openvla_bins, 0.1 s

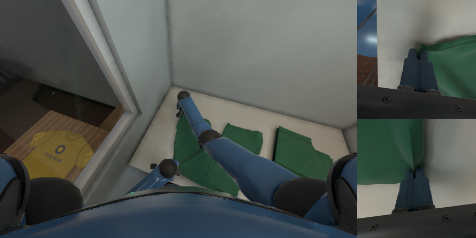R 45 -56 968, 6 32 95, -96 -24 14, 3. L -27 292 736, 6 40 91, 34 -87 36, 3. Base. Head 0 57. Camera 811, 0 -54 -84

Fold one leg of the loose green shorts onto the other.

131 124 118 130 126 128 15 130 124 122 127 129 130 5 128 128 128 128 128
